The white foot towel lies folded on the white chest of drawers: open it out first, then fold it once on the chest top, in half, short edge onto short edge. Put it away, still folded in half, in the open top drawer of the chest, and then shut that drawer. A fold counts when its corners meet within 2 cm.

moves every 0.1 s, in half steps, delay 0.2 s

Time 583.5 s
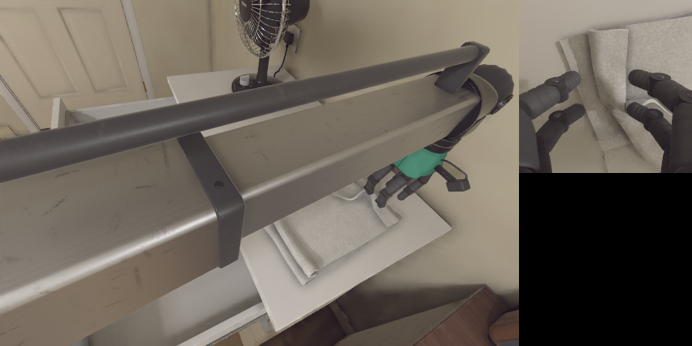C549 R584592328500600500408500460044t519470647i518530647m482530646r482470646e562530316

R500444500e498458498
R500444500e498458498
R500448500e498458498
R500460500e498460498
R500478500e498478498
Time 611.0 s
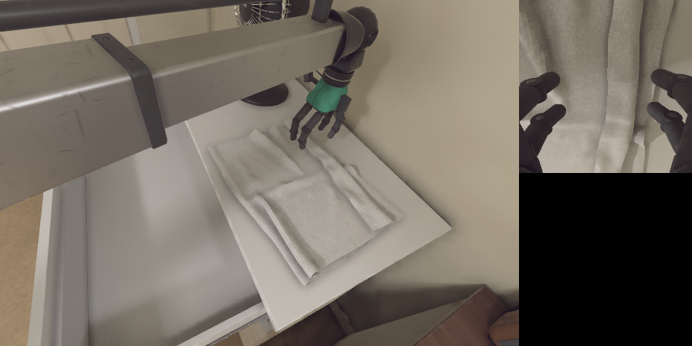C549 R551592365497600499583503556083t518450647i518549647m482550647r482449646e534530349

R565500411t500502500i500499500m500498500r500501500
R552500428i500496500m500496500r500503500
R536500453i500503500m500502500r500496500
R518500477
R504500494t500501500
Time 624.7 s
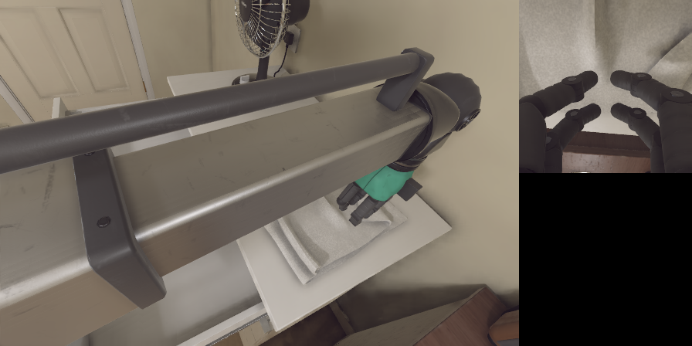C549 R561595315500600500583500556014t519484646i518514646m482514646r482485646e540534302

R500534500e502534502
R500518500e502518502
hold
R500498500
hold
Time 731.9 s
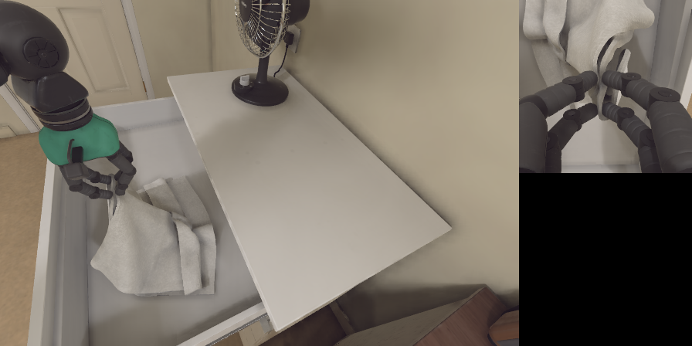C549 R441591318500600500410500456003t518485647i518505646m482503647r482484647e427530297

hold
hold
hold
hold
hold
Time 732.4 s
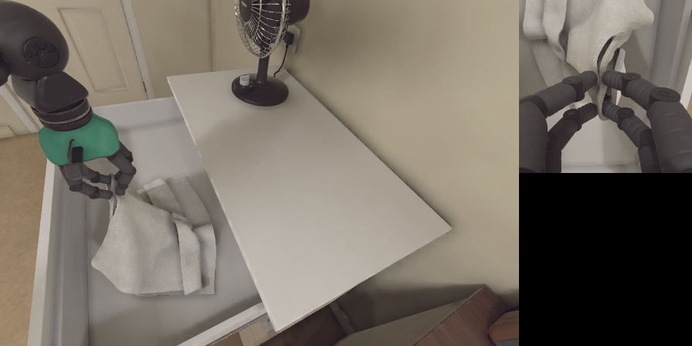C549 R441591318500600500410500456003t518485647i518505646m482503647r482484647e427530297

hold
hold
hold
hold
hold
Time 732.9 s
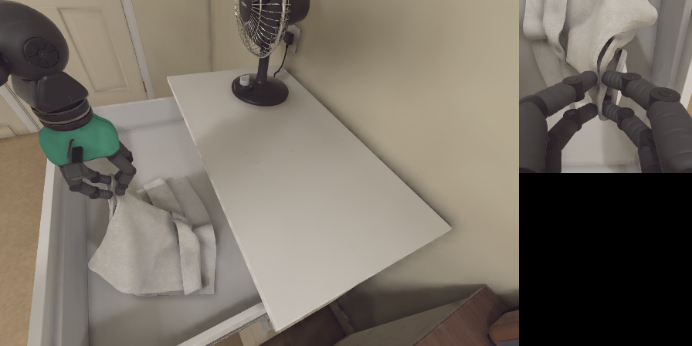C549 R441591318500600500410500456003t518485647i518505646m482503647r482484647e427530297

hold
hold
hold
hold
hold
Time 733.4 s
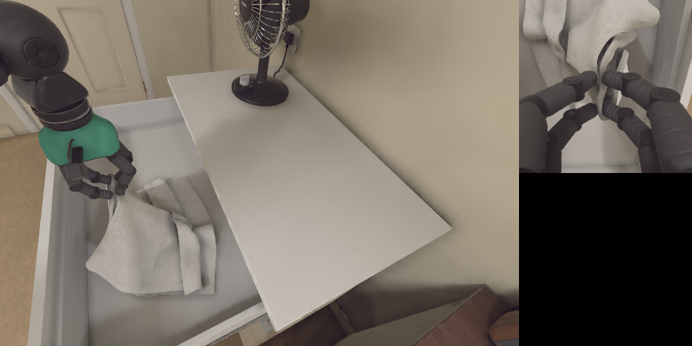C549 R441591318500600500410500456003t518485647i518505646m482503647r482484647e427530297

hold
hold
hold
hold
hold
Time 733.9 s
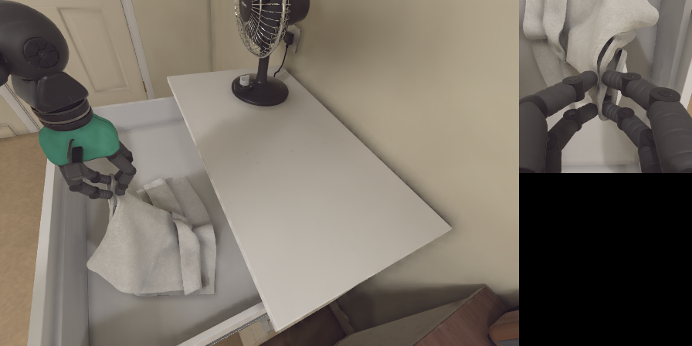C549 R441591318500600500410500456003t518485647i518505646m482503647r482484647e427530297

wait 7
R500502500
R500512500e502512500
R500528500e502528500
R500542500e502538500
R500552500e500544500
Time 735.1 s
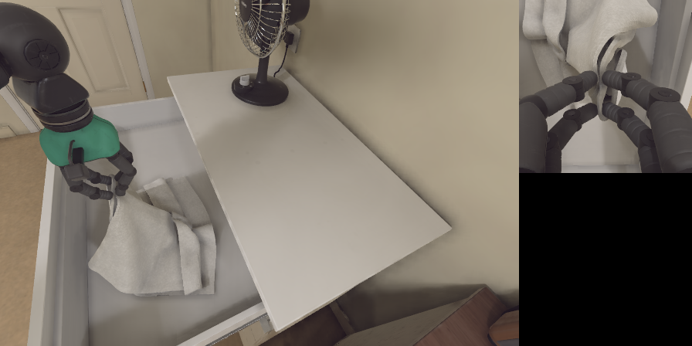C549 R441593318500600500410500456003t518485647i518505646m482503647r482484647e427532297

R500556500e500544500
R500556500e500542500
R500554500e500542500
R500554500e500542500
R500546500e502542500
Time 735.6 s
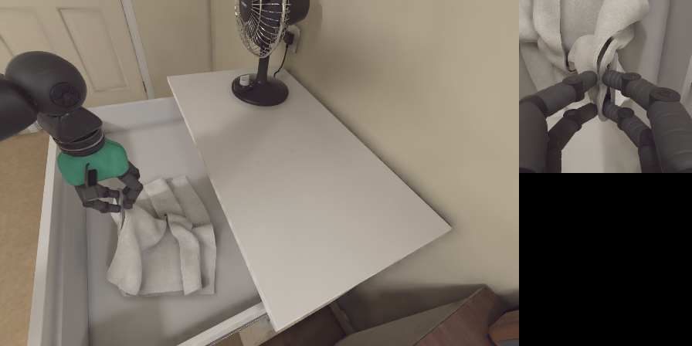C549 R441605318500600500410500456003t518485647i518505646m482503647r482484647e427545297

R500530500e502530500
hold
hold
hold
hold
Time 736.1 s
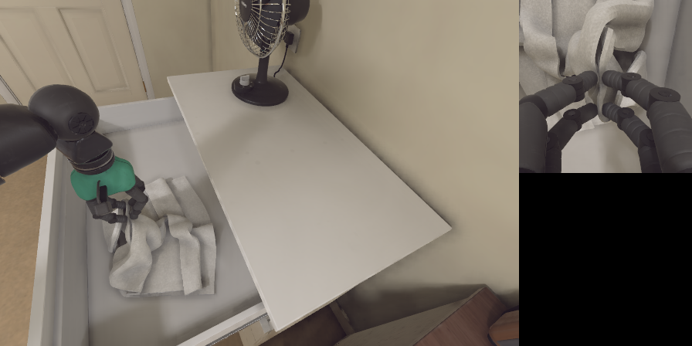C549 R441613318500600500410500456003t518485647i518505646m482503647r482484647e427551297

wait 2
R490500495498500506500
R481498490493500513500
R473496486490500519500
R467494483488500523500
R463492483488500525500
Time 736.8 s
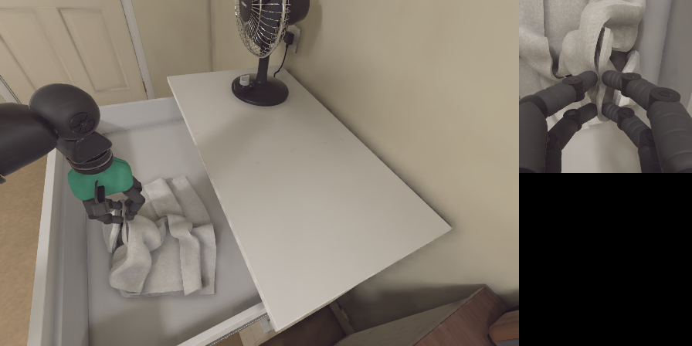C549 R438613316493600497410493457003t518486647i518505646m482503647r482485647e429551298

R461488483488500527500
R461484481488500527500
R465482483488500525500
R473484488490500519500
R481488490493500513500
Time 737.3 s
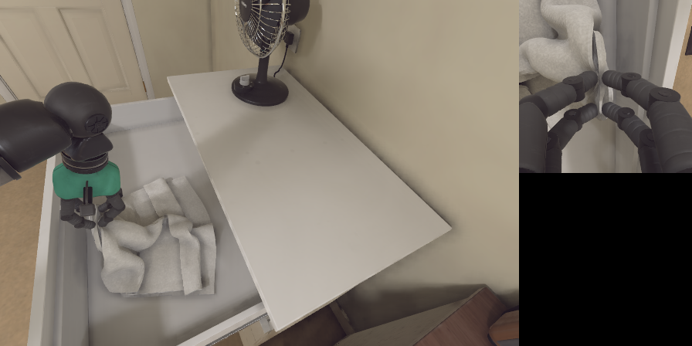C549 R427609311470594486415467459003t518486647i518505647m482503648r482485646e432551299

R490492495495500508500
hold
R500500500
hold
hold
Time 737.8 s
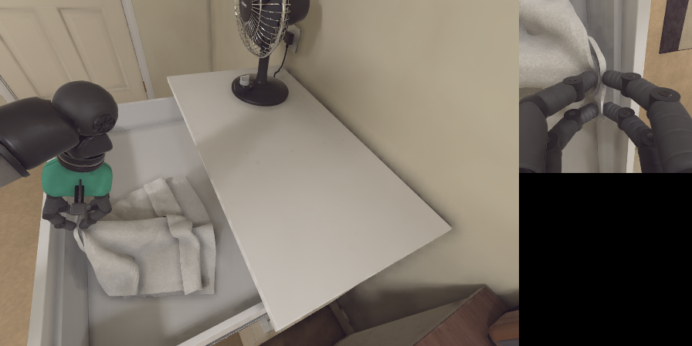C549 R423607309462591481418458461003t518486647i518505647m482503648r482485646e433551300

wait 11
R500504500
R500512500e500514500
R500526500e500526500
R500538500e500538500
R500550500e496542498
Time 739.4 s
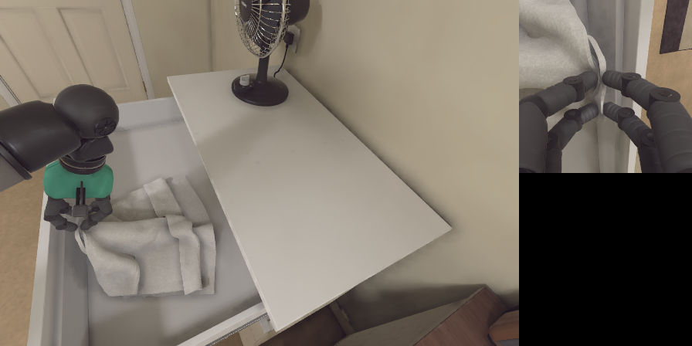C549 R423610309462591481418458461003t518486647i518505647m482503648r482485646e433554300

R500556500e494544496
R500554500e496542498
R500554500e498542498
R500554500e498542500
R500554500e498542500
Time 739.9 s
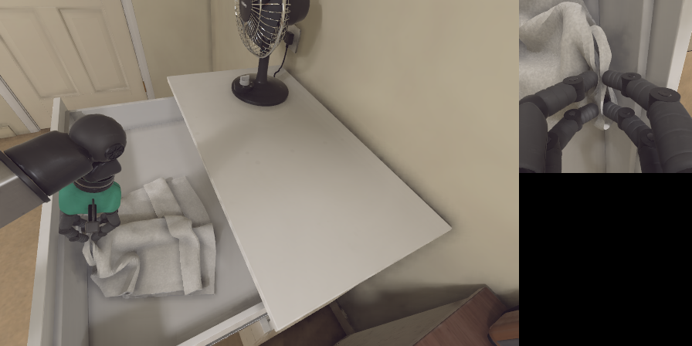C549 R423623309463591482418459460003t518486647i518505647m482503648r482485646e432567300

R500552500e500542500
R500552500e500542500
R500552500e500542500
R500550500e500542500
R500540500e506542502
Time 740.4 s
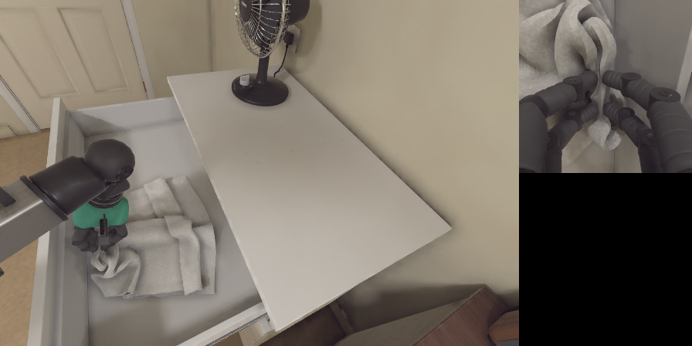C549 R423635309463591482418459460003t518486647i518505647m482503648r482485646e432579300

R500526500e506530502
hold
Rm500483491
hold
hold
hold
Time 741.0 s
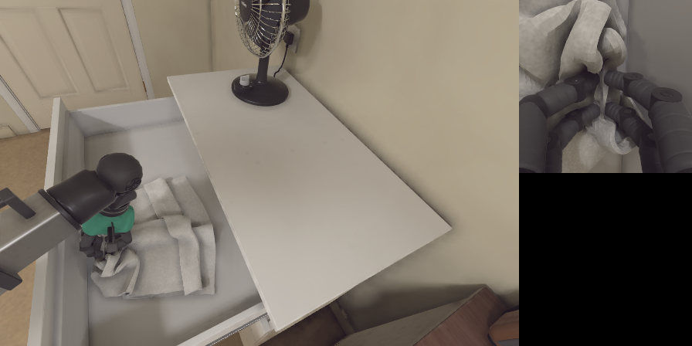C549 R423641309462591481418458461003t518487646i518506646m482505648r482487645e433585300

R498494500e498492498
R498484500e498482498
R498482500e498482498
hold
hold
hold
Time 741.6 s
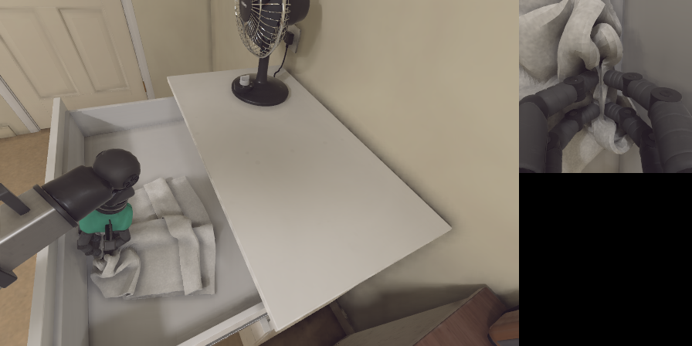C549 R423638309462591481418458461003t518487646i518506646m482504648r482486646e432582300

Rt500508497i500487494m500484492r500512496
Rt500502498i500496497m500495496r500505498
Rt500493500i500511500m500511499r500495500
Rt500489500i500519500m500520499r500489501
Rt500489501i500519500m500520499r500487501
Rt500490501m500513500r500488501
Rt500493501i500505500m500505500r500490501
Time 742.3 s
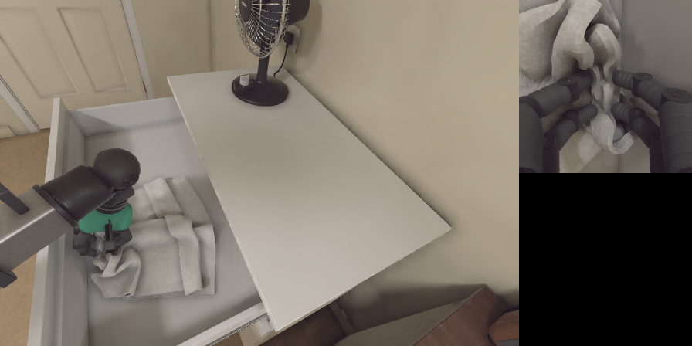C549 R423638309462591481418458461027t518478646i518521646m482520646r482480646e433582300

Rt500494501i500501500
hold
Rt500502500i500496499m500495499r500504500
Rt500507499i500490498m500490498r500510498
Rt500509498i500487497m500487496r500514497
Ri500491498m500491498r500510498
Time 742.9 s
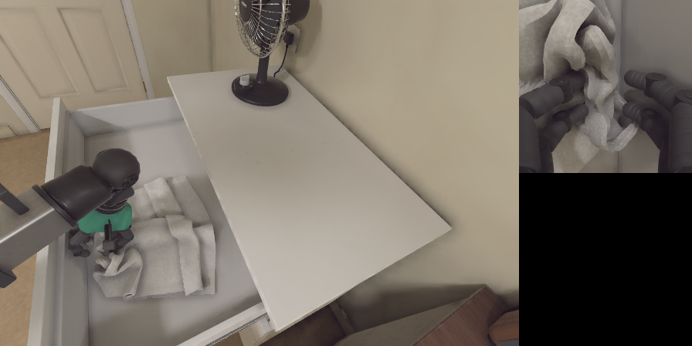C549 R423638309462591481418458461032t518476646i518524646m482523646r482476646e433582300

Rt500503500i500497500m500497500r500504500
Rt500500501i500501501m500501501r500499501
Ri500502502m500502502r500497502
R500498500t500499501i500502501
R500492500i500502501m500502501r500498501e500492500
R500480500t500499501e500480500
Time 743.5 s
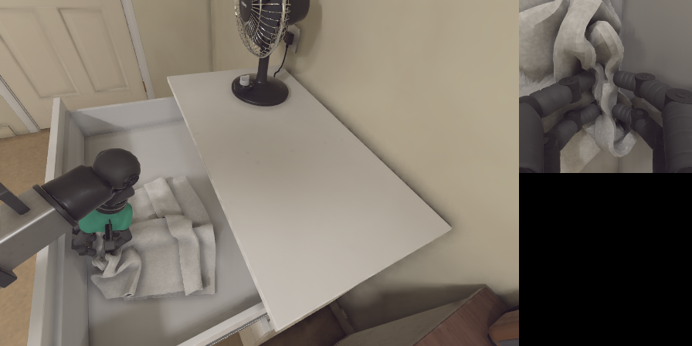C549 R423638309462591481418458461017t518484645i518516645m482515645r482485645e433582300

R500468500e500468500
R500458500r500499501e502460500
R500450500e504458502
R500442500t500497501i500503501m500504501r500496501e508456505
R500446500t500493500i500508501m500509501r500492500e506458502
